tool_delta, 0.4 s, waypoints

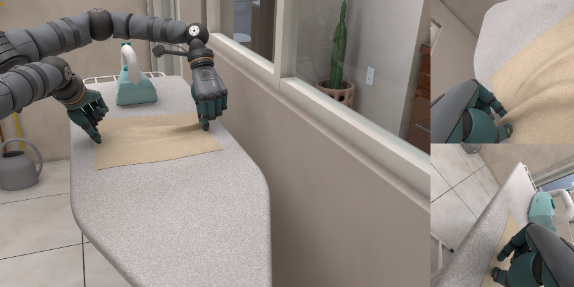R -283 409 909, 36 93 11, -29 0 96, 3, tips 15 35 124, 15 62 126, 6 43 74, -10 40 66, -22 39 60. L -34 409 977, 0 100 0, -29 0 96, 1, tips 15 -36 124, 16 -61 126, 6 -43 74, -10 -40 66, -21 -39 60. Camera 1304, -1 43 90, 100 1 0

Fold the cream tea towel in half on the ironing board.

R501498503501500500498t500507500i501489499m501500500r500500500l500500500 L500503504499500500499t500493500i500501499m500500500r500500500l500500500
